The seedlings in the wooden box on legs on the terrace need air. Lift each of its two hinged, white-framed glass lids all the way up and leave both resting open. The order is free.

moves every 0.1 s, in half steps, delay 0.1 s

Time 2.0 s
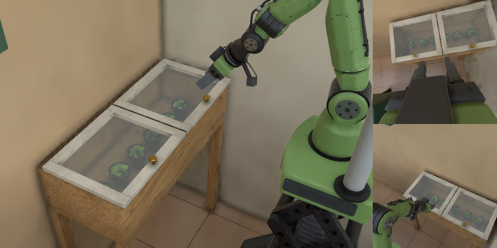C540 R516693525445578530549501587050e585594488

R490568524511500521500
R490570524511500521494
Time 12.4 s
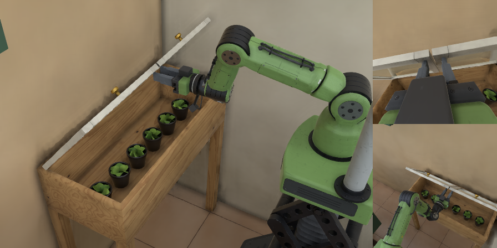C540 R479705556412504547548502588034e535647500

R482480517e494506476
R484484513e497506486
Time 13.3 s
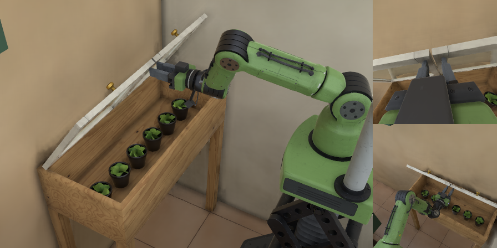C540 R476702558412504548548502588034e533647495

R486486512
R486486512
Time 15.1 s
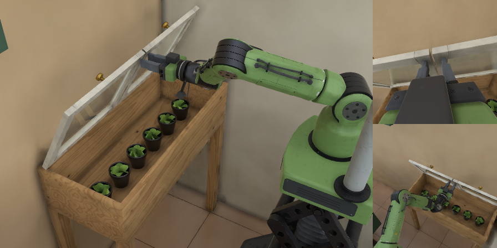C540 R469696562412504548548502588034e532649488

R486490512
R486490512
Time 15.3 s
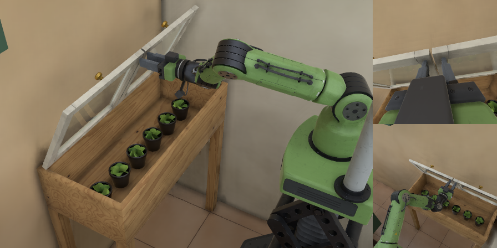C540 R468695562412504548548502588034e532649488

R486492512
R484490513
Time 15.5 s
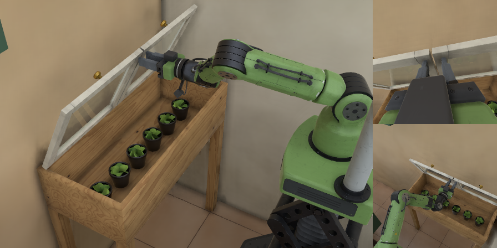C540 R467695563412504548548502588034e532649488

R484490513
R484490513
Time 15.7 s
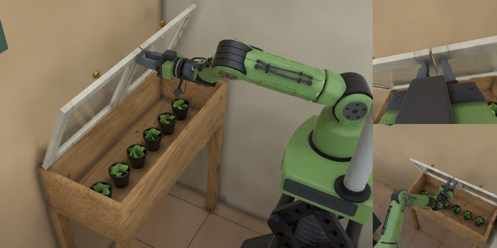C540 R466694563412504548548502588034e532649488

R484492513
R486492512
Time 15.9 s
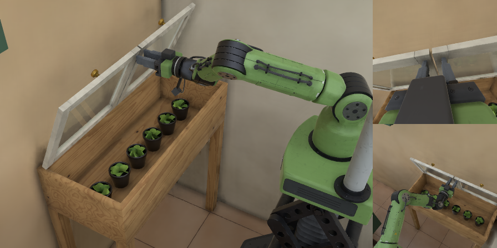C540 R465694564412504548548502588034e532650488

R486492512
R484490513
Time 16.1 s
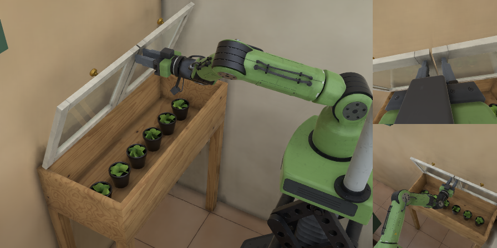C540 R465693564412504548548502588034e532650489

R484492513
R486492512
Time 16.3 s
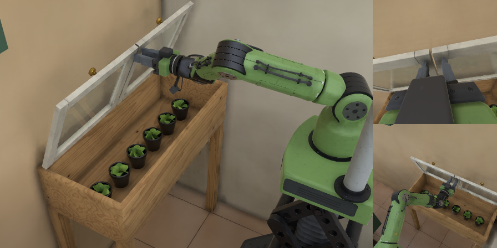C540 R464693565412504548548502588034e532650489

R486492512
R484492513
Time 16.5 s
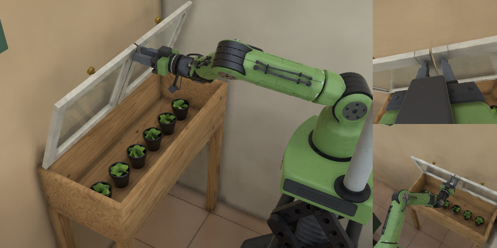C540 R463692565412504548548502588034e532650489

R486492512
R486492512
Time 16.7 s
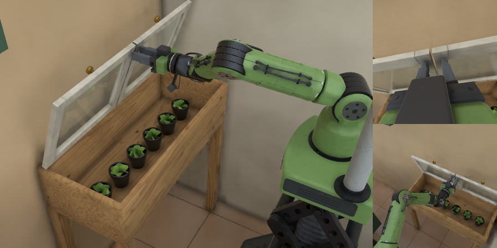C540 R462692566412504548548502588034e532650489

R486492512
R487492514
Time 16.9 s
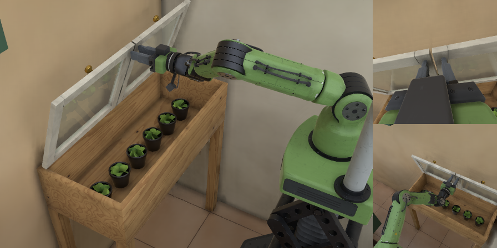C540 R461691566412504548548502588034e531650490

R487492514
R487492514
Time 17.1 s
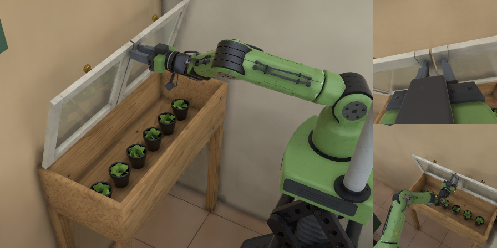C540 R460691567412504548548502588034e532651490

R487492514501502502500
R484492513
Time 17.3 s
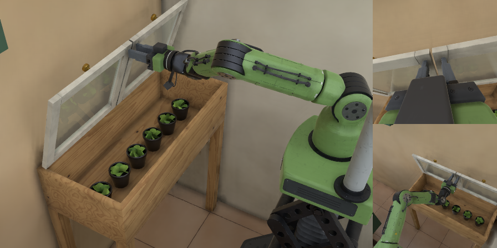C540 R459690567412504548548502588034e531651490

R484492513
R487494514
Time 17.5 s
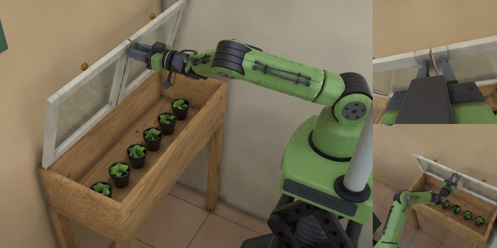C540 R458690568412503548548502588034e532651491

R487494514
R487494514
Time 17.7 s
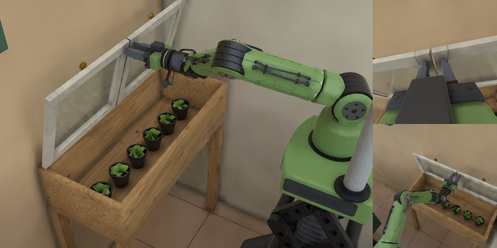C540 R457689568412503548548502588034e532651492

R487496514
R487496514
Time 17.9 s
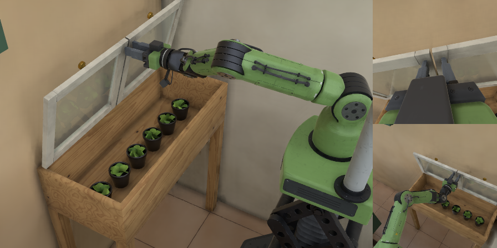C540 R456689569412503548548502588034e532652492

R487496514
R487496514
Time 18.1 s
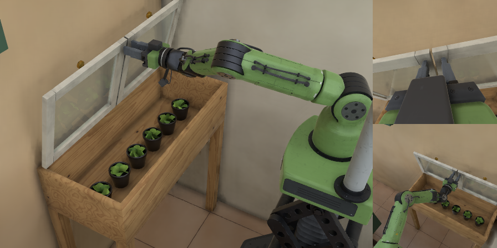C540 R455689569412502548548502588034e532652493

R487496514
R487496514
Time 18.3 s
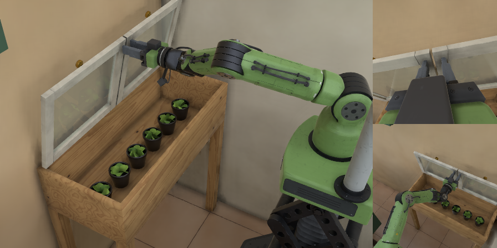C540 R454688570412502548548502588034e532653493

R487496514
R487496514
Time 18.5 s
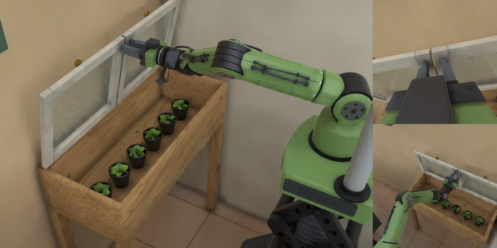C540 R453688571412502548548502588034e532653494

R489496513
R489498513
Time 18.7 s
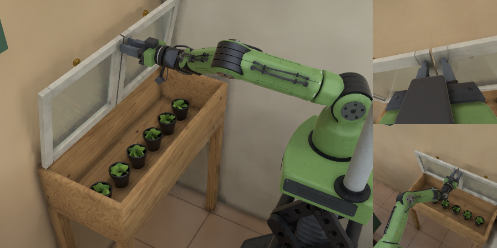C540 R452688571412502548548502588034e532653494

R487498514
R487498514
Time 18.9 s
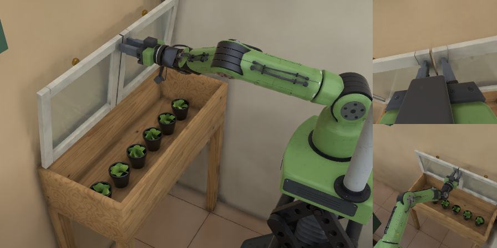C540 R451687572412502548548502588034e532654495

R487498514
R487498514
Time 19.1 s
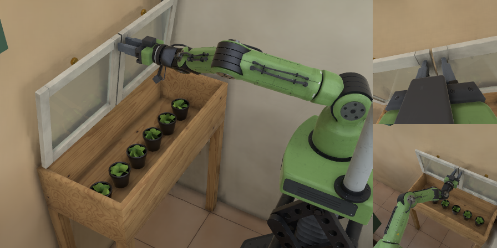C540 R450687572412502548548502588034e532654496

R487498514
R489500513
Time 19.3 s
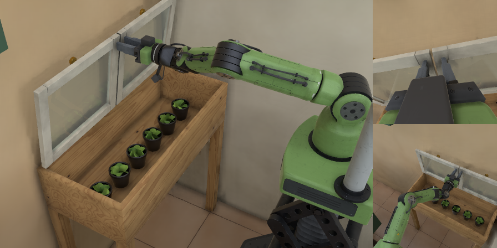C540 R449687573412502548548502588034e532655497

R489500513
R489500513
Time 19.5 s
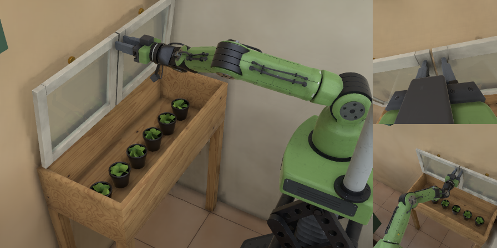C540 R448687573412502548548502588034e532655497

R487500514
R487500514
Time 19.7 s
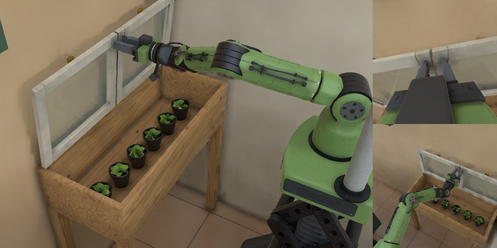C540 R447686574412502548548502588034e532656498

R487500514
R489500513
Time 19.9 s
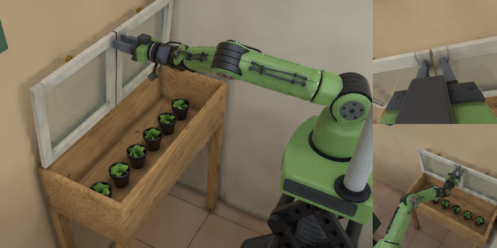C540 R446686574412502548548502588034e532657499

R489500513
R489500513
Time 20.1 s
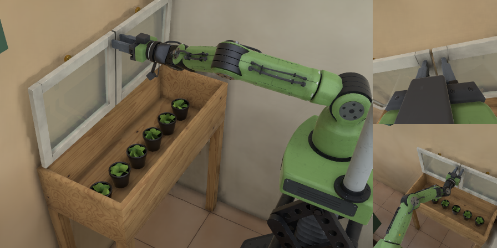C540 R445686575412502548548502588034e532658500

R501498502500500500500
hold
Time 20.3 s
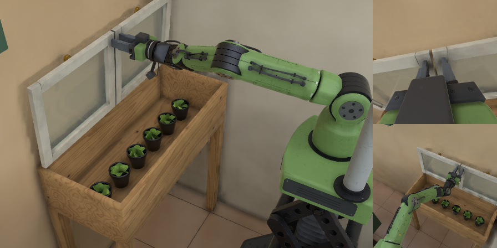C540 R444686575412502548548502588034e532658500

R500500500500500500500
hold
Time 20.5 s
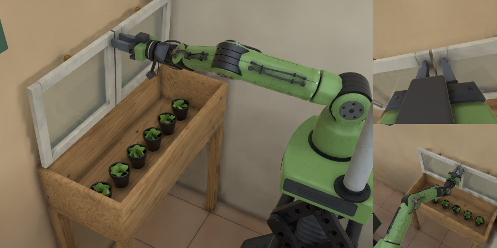C540 R444686575412502548548502588034e532658500

hold
R504502500
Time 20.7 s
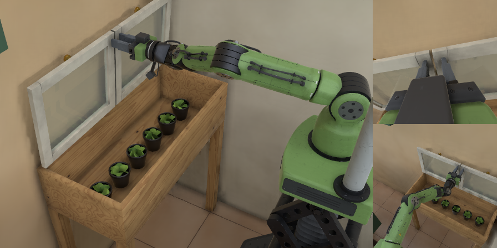C540 R444686575412501548548502588034e532657500

R508504498
R513508495
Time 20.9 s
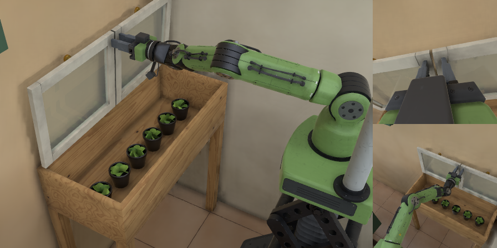C540 R444685575412501548548502588034e532657500

R518508491
R526512486
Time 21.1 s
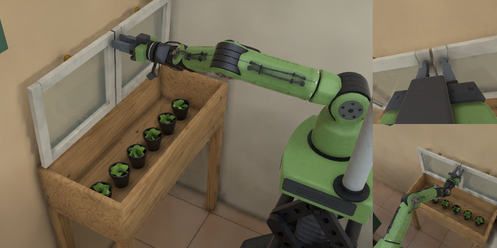C540 R445686575412502548548502588034e532657499

R534514484
R544518481
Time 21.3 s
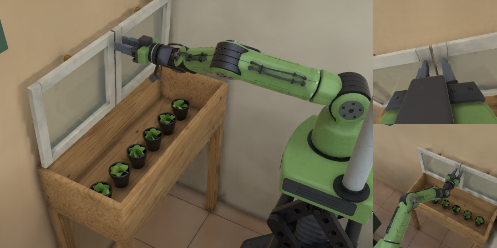C540 R448688573412502548548502588034e532656497

R550524475500500500513
R557528471
